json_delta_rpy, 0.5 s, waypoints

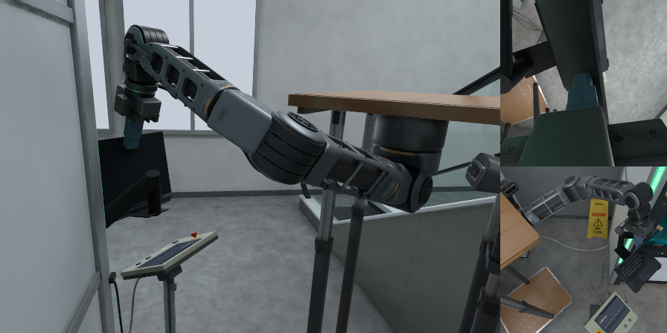R 692 -519 1401, 0 -34 -94, 0 -94 34, 0. Camera 1123 124 1558, -79 -55 -27, -58 81 4

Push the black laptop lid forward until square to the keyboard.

{"arm": {"position": {"x": 0.3, "y": -9.0, "z": -1.6}, "rotation": {"roll": -0.1, "pitch": 0.0, "yaw": 0.0}, "grip": 0.01}}
